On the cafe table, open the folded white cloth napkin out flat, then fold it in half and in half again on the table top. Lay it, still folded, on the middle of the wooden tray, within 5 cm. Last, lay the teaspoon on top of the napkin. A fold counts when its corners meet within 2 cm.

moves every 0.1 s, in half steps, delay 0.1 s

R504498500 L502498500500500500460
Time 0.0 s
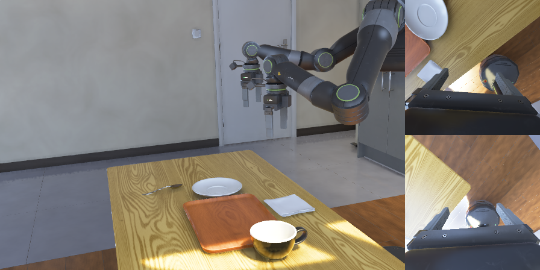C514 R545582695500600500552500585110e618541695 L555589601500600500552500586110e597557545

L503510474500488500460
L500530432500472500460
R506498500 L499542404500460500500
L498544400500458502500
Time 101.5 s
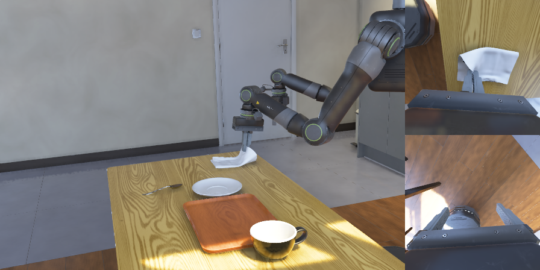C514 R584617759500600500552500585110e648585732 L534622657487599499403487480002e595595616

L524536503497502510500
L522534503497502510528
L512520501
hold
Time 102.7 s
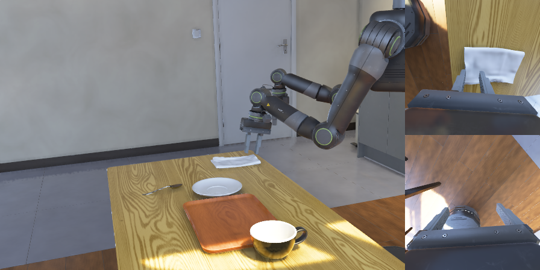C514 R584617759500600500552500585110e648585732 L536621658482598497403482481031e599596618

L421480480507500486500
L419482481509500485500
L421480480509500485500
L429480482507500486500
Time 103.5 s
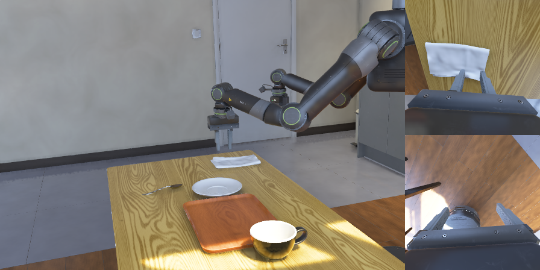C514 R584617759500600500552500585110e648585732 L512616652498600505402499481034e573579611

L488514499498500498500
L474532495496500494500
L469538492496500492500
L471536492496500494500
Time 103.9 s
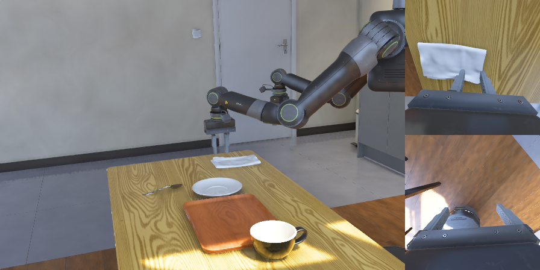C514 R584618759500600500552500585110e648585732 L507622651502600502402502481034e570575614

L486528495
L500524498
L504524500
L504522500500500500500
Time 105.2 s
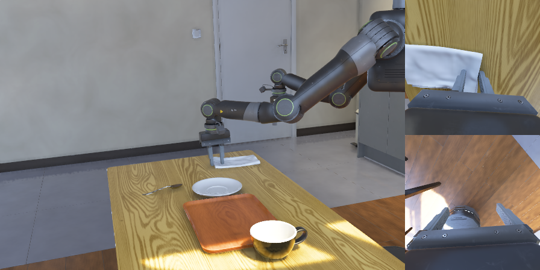C514 R584617759500600500552500585110e648585732 L505630651504600501402504481015e569573616

hold
hold
L506500500
L512482501498498502500
L518462501498498504500
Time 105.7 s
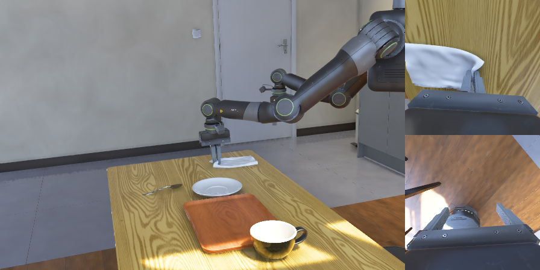C514 R584617759500600500552500585110e648585732 L505629651503600501402504481005e569574616

L520452501500500506500
L520454501
L512472501498500502500
L504490500
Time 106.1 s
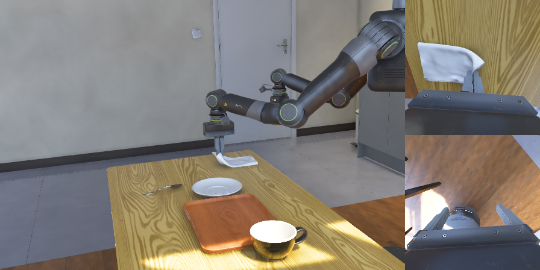C514 R584617759500600500552500585110e648585732 L509620651500600501402500480002e572577614

hold
hold
L504464498504504506500
L502432496507506510500
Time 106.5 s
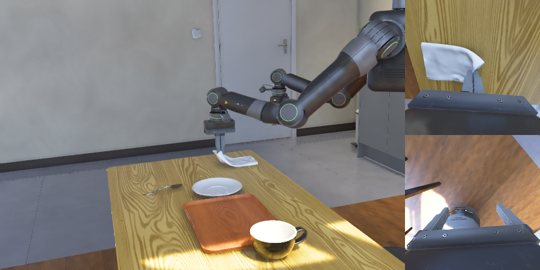C514 R584617759500600500552500585110e648585732 L509620651500600500402500480002e571577614

L499416490507510512500
L497412486507512514500
L491414476503516514500
L482414465499518512500
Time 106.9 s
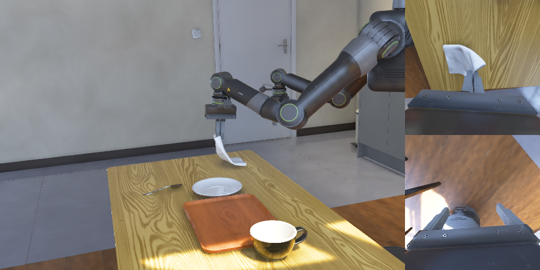C514 R584617759500600500552500585110e648585732 L508601649489599506401490489002e569575606

L467414444497522512500
L456420422497526512500
L459440410495530510500
L469462408492530506500
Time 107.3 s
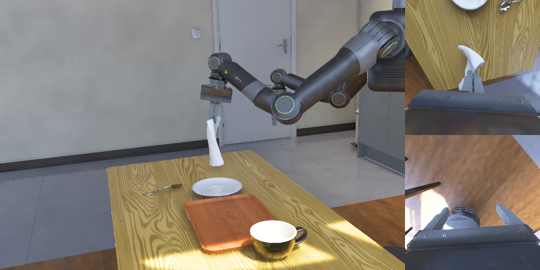C514 R584617759500600500552500585110e648585732 L500583635481598506402481507002e562565593

L480478401490530503500
L488486395488532501500
L494490388486534499500
L499490382484534497500
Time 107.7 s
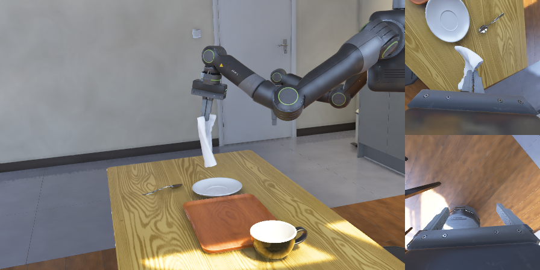C514 R584617759500600500552500585110e648585732 L495579612481598503408481533002e562558574

L507492379482534495500
L513494381482534495500
L520496385482534493500
L526496388481534491500
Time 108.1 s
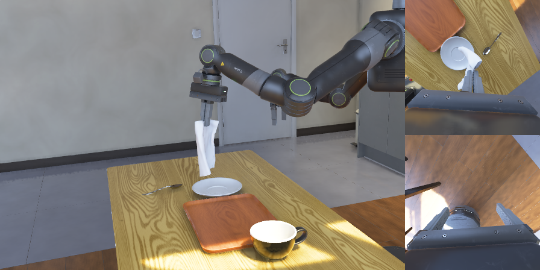C514 R584617759500600500552500585110e648585732 L496578588484599496417489555002e566553561

L528498390479534489500
L530498390479536487500
L530500390479534483500
L530500390479532481500
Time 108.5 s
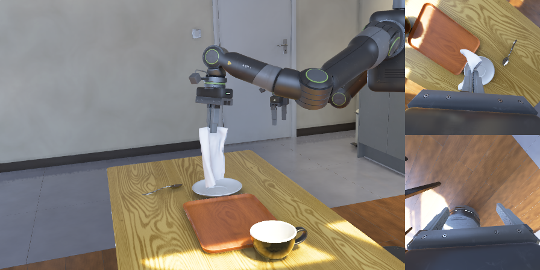C514 R584617759500600500552500585110e648585732 L502578560490598483438507578002e575543543

L530502390479530483500
L530502390481526485500
L530502394483522485500
L529504402485520485500
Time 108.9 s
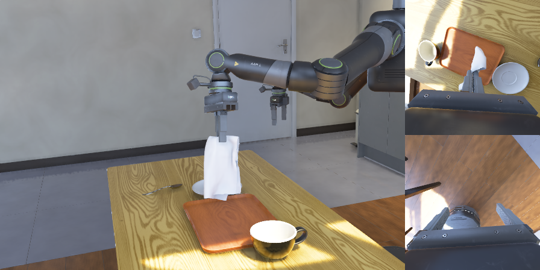C514 R584617759500600500552500585110e648585732 L507579538497596471456525586002e580537536

L527506412487516489500
L524506423487512491500
L520504433490510493500
L517504443492508494500
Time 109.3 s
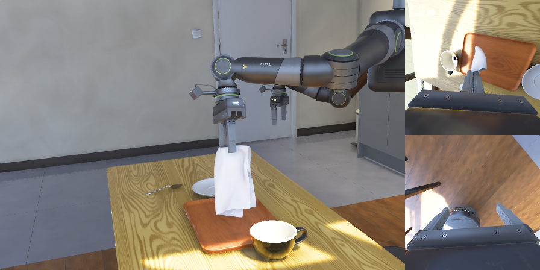C514 R584617759500600500552500585110e648585732 L513581516503592461471538588002e585531530

L516502457494506496500
L512500471496502496500
L509498485
hold
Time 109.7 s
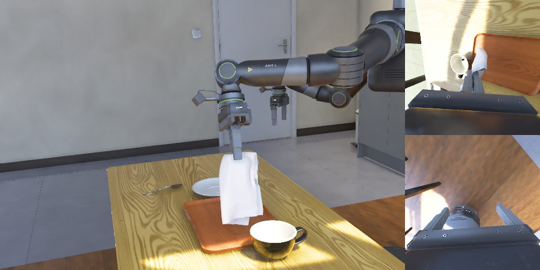C514 R584617759500600500552500585110e648585732 L515582508505591458476542587002e586531529

hold
hold
L504496500500502500500
hold
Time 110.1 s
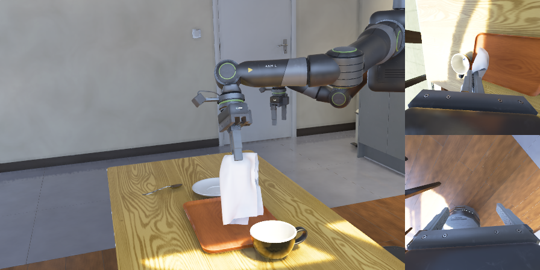C514 R584617759500600500552500585110e648585732 L515582507505590458476542587002e587530529

L504498502
hold
hold
hold
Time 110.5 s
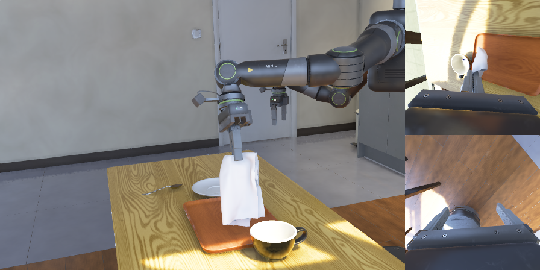C514 R584617759500600500552500585110e648585732 L515582508504590458476542588002e587531529

hold
hold
hold
hold
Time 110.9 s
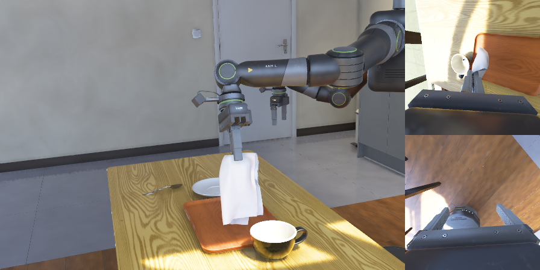C514 R584617759500600500552500585110e648585732 L515582508504590458476542588002e587531529

hold
hold
hold
hold
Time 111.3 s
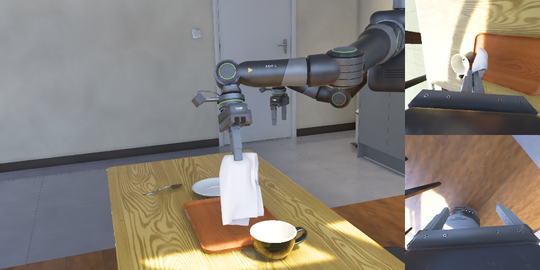C514 R584617759500600500552500585110e648585732 L515582508504590458476542588002e587531529

hold
L511502483492498498500
L514508471486498495500
L508520492486498495500
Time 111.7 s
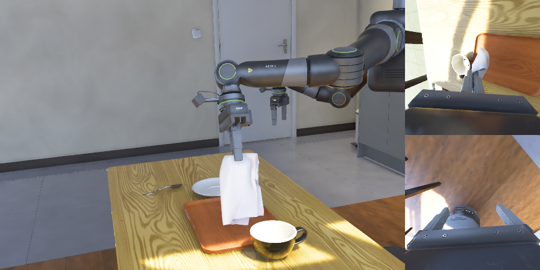C514 R584617759500600500552500585110e648585732 L516582506505589456476544586002e587531529

L499532524490500497500
L493540546494500498500
L491544555
L491548557502500500500
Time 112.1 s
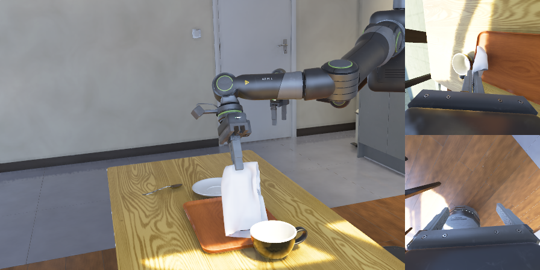C514 R584617759500600500552500585110e648585732 L515591511509585449477552582002e583544535

L489550557504500500500
L489552555506500500500
L491554553510500501500
L491556551512500501500
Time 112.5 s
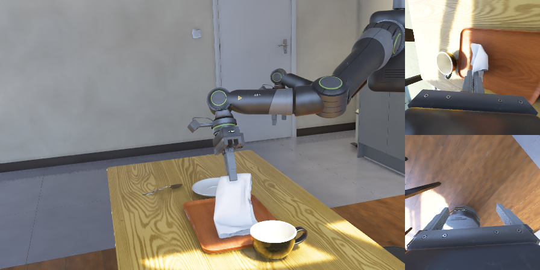C514 R584617759500600500552500585110e648585732 L512603523509587452477548584002e580554543

L493558550512500501500
L491558549514500503500
L493556546518500503500
L492550542518500503500
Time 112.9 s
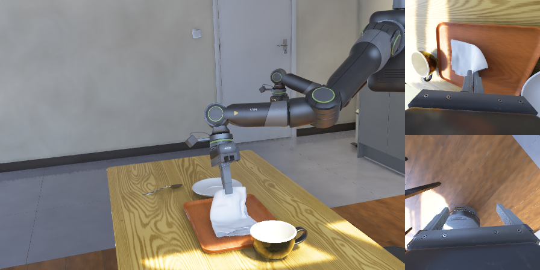C514 R584617759500600500552500585110e648585732 L509616534508592462476539589002e578561550

L494544534518500503500
L497534526514500503500
L499522518510500503500
L501510510506500502500
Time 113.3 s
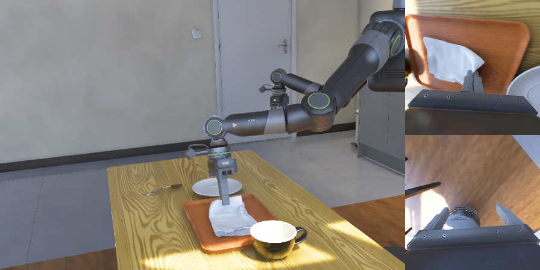C514 R584617759500600500552500585110e648585732 L507625540506596472476529593002e577563553

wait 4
L504496500
hold
L504496500
hold
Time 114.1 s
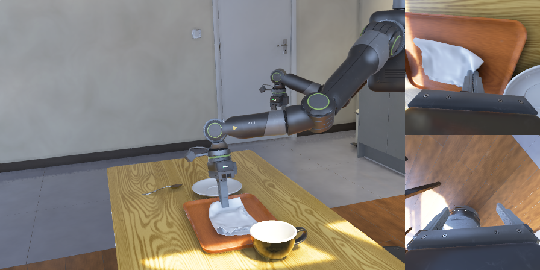C514 R584617759500600500552500585110e648585732 L507627542506597475475526593002e577564554

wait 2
L509472485504500500500
L516446469508500502500
L517432455512502503500
L519428447514500503500
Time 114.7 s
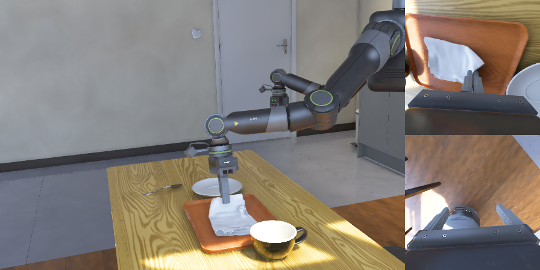C514 R584618759500600500552500585110e648585732 L508621538505597477475523594002e579560548

L517426443514500505500
L517426441516500505500
L517424441518500505500
L519426441518500505500
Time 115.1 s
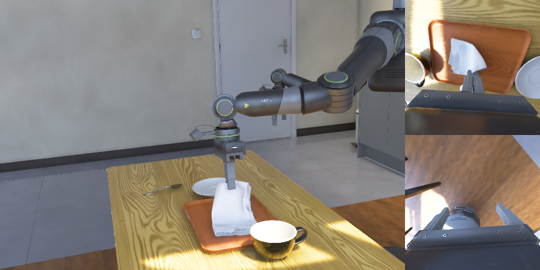C514 R584617759500600500552500585110e648585732 L512604524502600490475510596002e585541532

L519430443516500505500
L517432447516500507500
L515442455514500505500
L514454463510500503500
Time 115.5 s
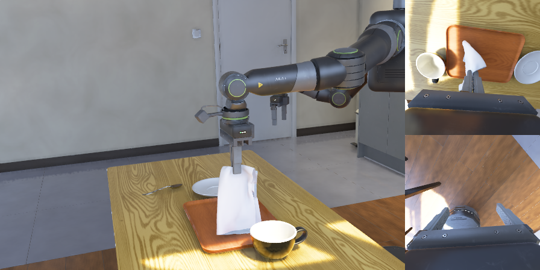C514 R584617759500600500552500585110e648585732 L515590513498600502475498597002e588529528

L511468475506500504500
L507480488
L506490496
hold
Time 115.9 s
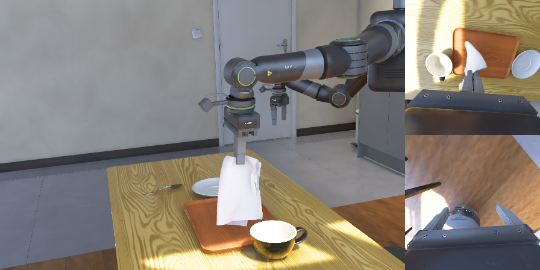C514 R584617759500600500552500585110e648585732 L516583506495600507475492597002e588524527

L506498502
hold
hold
L506496502502500502500
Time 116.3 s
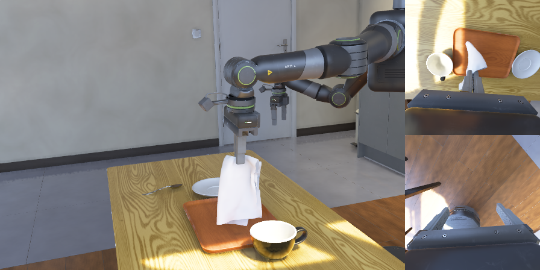C514 R584617759500600500552500585110e648585732 L516583506496600507475492597002e588524527

hold
L506498502500500500500
hold
hold
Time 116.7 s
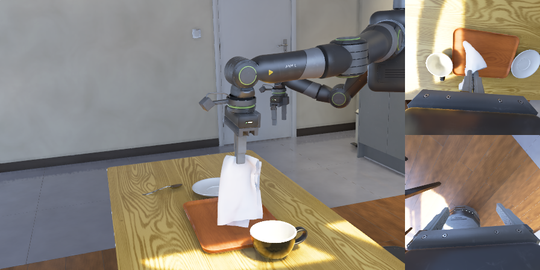C514 R584617759500600500552500585110e648585732 L516583506495600508475491596002e588524527

hold
hold
hold
hold
